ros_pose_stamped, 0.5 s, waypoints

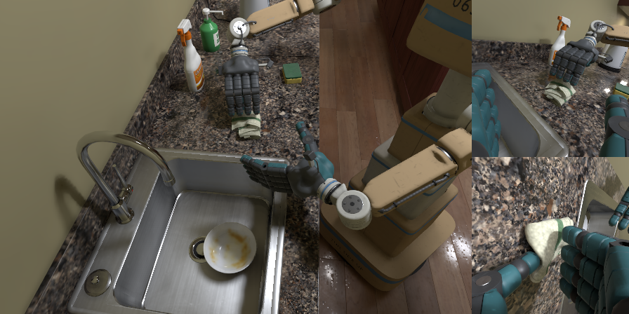R 525 -427 926, 41 62 -67, 37 56 74, 30, tips 0 -30 180, 43 26 183, 14 26 183, -14 26 183, -43 26 183. L 593 -168 990, -1 -99 -11, -97 -2 23, 156, tips 0 97 180, 43 -93 183, 14 -93 183, -14 -93 183, -43 -93 183. Camera 974 258 1650, -32 -56 -77, -81 58 -8
right_pose: {position: {x: 0.5254, y: -0.4265, z: 0.9259}, orientation: {x: 0.262, y: 0.876, z: 0.387, w: 0.117}}
right_gripper: {position: 0.0303}
right_thumb: {thumb_x: 0.0000, thumb_y: -0.0298, thumb_z: 0.1804}
right_index: {index_x: 0.0427, index_y: 0.0263, index_z: 0.1833}
right_middle: {middle_x: 0.0142, middle_y: 0.0263, middle_z: 0.1833}
right_ring: {ring_x: -0.0142, ring_y: 0.0263, ring_z: 0.1833}
right_little: {little_x: -0.0427, little_y: 0.0263, little_z: 0.1833}
left_pose: {position: {x: 0.5927, y: -0.1678, z: 0.9901}, orientation: {x: 0.582, y: -0.464, z: 0.414, w: 0.524}}
left_gripper: {position: 0.1564}
left_thumb: {thumb_x: 0.0000, thumb_y: 0.0966, thumb_z: 0.1802}
left_index: {index_x: 0.0427, index_y: -0.0934, index_z: 0.1834}
left_middle: {middle_x: 0.0142, middle_y: -0.0934, middle_z: 0.1834}
left_ring: {ring_x: -0.0142, ring_y: -0.0934, ring_z: 0.1834}
left_little: {little_x: -0.0427, little_y: -0.0934, little_z: 0.1834}

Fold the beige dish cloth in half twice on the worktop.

right_pose: {position: {x: 0.5235, y: -0.4282, z: 0.9403}, orientation: {x: 0.274, y: 0.923, z: 0.258, w: 0.078}}
right_gripper: {position: 0.0519}
right_thumb: {thumb_x: 0.0000, thumb_y: -0.0421, thumb_z: 0.1802}
right_index: {index_x: 0.0427, index_y: 0.0392, index_z: 0.1833}
right_middle: {middle_x: 0.0142, middle_y: 0.0392, middle_z: 0.1833}
right_ring: {ring_x: -0.0142, ring_y: 0.0392, ring_z: 0.1833}
right_little: {little_x: -0.0427, little_y: 0.0392, little_z: 0.1833}
left_pose: {position: {x: 0.5931, y: -0.1678, z: 0.9899}, orientation: {x: 0.582, y: -0.464, z: 0.414, w: 0.524}}
